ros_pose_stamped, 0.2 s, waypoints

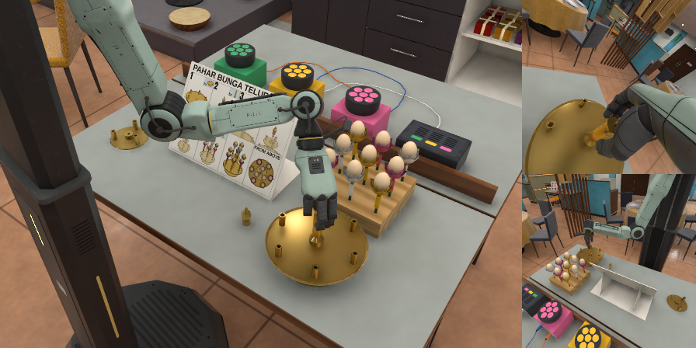R 332 -452 178, 0 0 -100, -59 -81 0, 46, tips 19 24 148, 31 89 150, 8 89 150, -14 48 80. Base. Camera -371 -978 1060, 52 54 -66, 72 -69 0
pose: {position: {x: 0.3323, y: -0.4515, z: 0.1781}, orientation: {x: -0.951, y: 0.310, z: 0.002, w: 0.002}}
gripper: {position: 0.0458}
thumb: {thumb_x: 0.0194, thumb_y: 0.0237, thumb_z: 0.1484}
index: {index_x: 0.0306, index_y: 0.0886, index_z: 0.1503}
middle: {middle_x: 0.0084, middle_y: 0.0885, middle_z: 0.1503}
ring: {ring_x: -0.0135, ring_y: 0.0482, ring_z: 0.0797}
base: {forward: 0.0000, left: 0.0000, turn_left: 0.000}

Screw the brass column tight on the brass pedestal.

pose: {position: {x: 0.3316, y: -0.4519, z: 0.1779}, orientation: {x: -0.989, y: 0.149, z: -0.002, w: 0.000}}
gripper: {position: 0.0460}
thumb: {thumb_x: 0.0195, thumb_y: 0.0234, thumb_z: 0.1485}
index: {index_x: 0.0306, index_y: 0.0886, index_z: 0.1502}
middle: {middle_x: 0.0084, middle_y: 0.0886, middle_z: 0.1503}
ring: {ring_x: -0.0135, ring_y: 0.0482, ring_z: 0.0799}
